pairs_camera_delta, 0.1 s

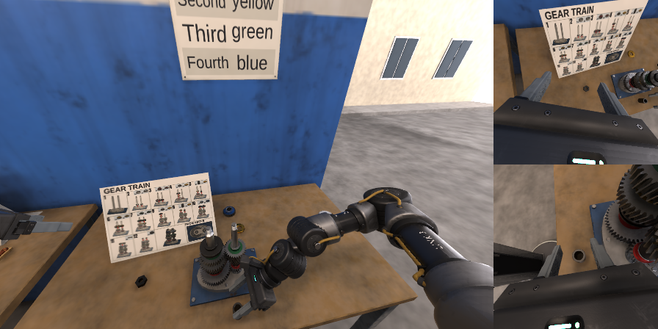R -31 396 478, -67 71 21, -25 -48 84, 53. L -493 147 412, 15 35 93, 97 11 -19, 88. Base. Head -11 30. Camera 1449, 0 -87 -50

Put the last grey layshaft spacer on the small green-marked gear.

R: position x=+4 y=+14 z=+8 rotation rx=-0.5 ry=-6.1 rz=-2.4 | L: position x=+0 y=+0 z=+0 rotation rx=+0.1 ry=+0.0 rz=+0.0 | base forward=+0 left=+0 turn_left=+0.0
